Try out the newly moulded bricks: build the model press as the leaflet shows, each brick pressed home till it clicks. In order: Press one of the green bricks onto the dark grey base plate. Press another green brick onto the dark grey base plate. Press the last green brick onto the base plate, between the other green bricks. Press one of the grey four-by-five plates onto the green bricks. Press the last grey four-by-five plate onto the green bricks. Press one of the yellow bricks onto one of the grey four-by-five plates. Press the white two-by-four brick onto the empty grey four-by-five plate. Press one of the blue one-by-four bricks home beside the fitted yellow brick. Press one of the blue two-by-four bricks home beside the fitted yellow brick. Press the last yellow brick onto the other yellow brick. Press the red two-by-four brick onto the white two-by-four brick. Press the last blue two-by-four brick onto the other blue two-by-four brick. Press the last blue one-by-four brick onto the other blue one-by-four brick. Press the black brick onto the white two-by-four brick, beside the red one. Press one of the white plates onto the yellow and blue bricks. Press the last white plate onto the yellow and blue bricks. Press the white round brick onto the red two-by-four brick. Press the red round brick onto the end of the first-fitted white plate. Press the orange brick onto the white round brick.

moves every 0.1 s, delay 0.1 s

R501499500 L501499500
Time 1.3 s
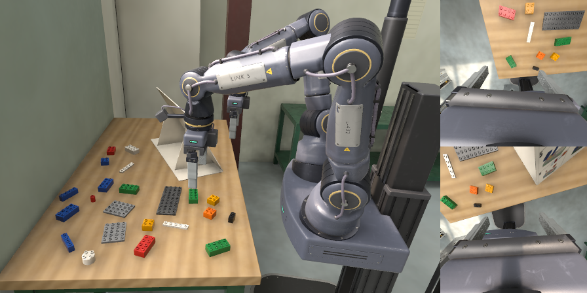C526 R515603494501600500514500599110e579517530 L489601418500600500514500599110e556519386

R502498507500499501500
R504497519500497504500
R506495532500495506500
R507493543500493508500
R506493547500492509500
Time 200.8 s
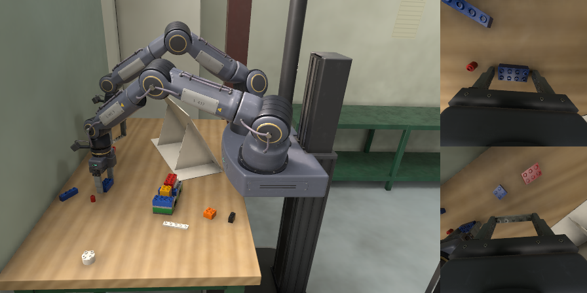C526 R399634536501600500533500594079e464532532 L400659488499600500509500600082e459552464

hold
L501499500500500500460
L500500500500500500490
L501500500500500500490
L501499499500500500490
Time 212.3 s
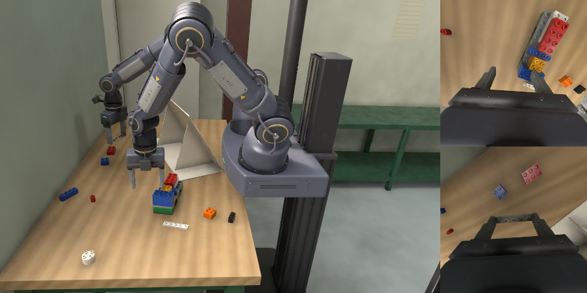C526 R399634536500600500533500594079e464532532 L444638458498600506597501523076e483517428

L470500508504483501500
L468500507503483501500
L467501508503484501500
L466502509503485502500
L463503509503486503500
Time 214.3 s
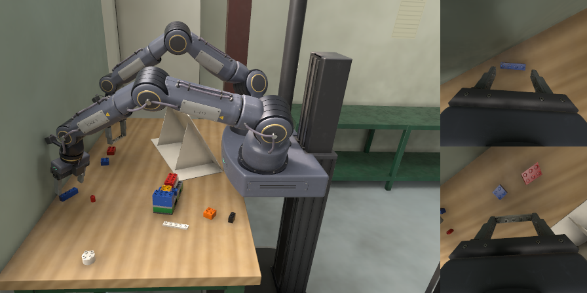C526 R399634536501600500533500594079e464532532 L377650471474595514547499588076e457554445

hold
L498508500
L495516501
L495519502
L496515503500499500500
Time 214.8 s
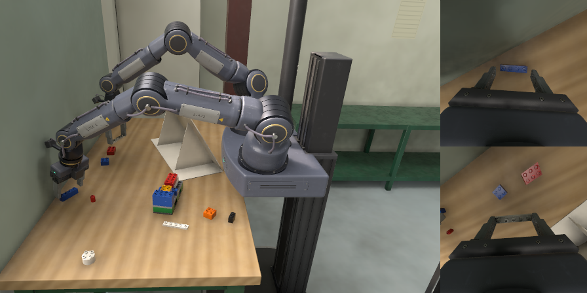C526 R399634536500600500533500594079e464532532 L375655471474596514547500588076e457558446

L498512502
L499509501
L500504500
hold
hold
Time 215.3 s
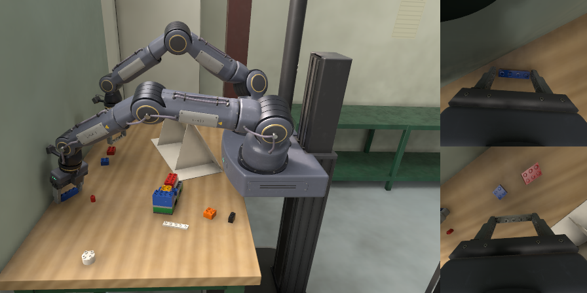C526 R399634536501600500533500594079e464532532 L374660472474596514547499588076e455565448

L501499500499500500460
L501499500500500500460
L501499501500500500460
hold
L502499500500500500460
L501499500500500500490
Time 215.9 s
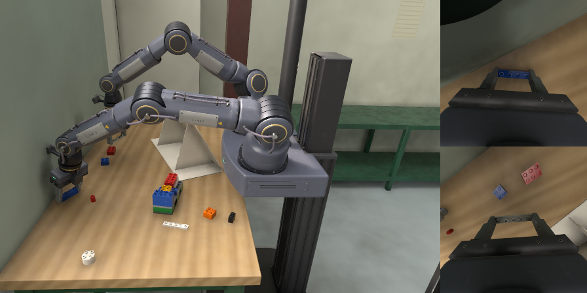C526 R399634536501600500533500594079e464532532 L374660472474596514547500588063e455565448

L501499500500500500490
L501499500500500500490
hold
hold
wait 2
L504490499
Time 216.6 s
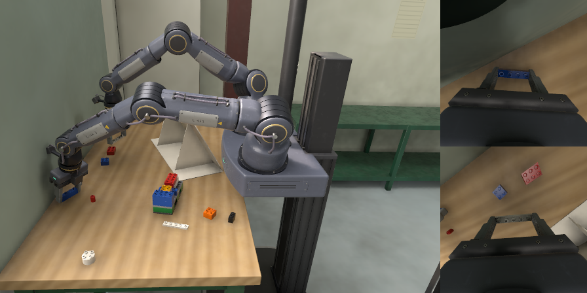C526 R399634536501600500533500594079e464532532 L374660472474596514547500588063e455565448

L508481497500501500500
L513475497500505501500
L518476498500509500500
L524477499500513500500
L530480500500515500500
